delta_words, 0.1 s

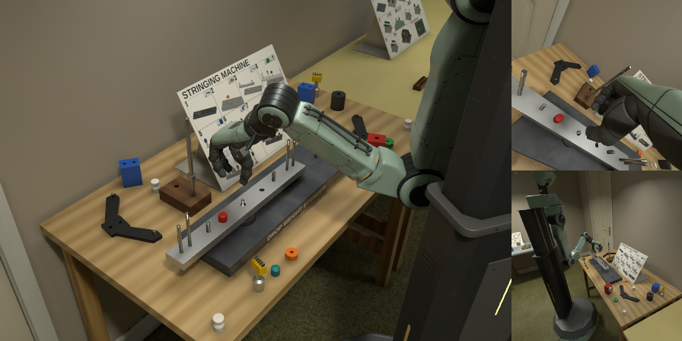R -47 707 949, 6 99 10, -77 -2 64, 37, tips 20 28 148, 31 84 150, 8 84 149, -13 49 79. Base. Camera 895, 0 59 81, 100 -1 0

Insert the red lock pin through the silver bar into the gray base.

R right 16 up 13 away 28 tipnear 2 open 1t500500500i500501500m500500500r500500500 B500500500
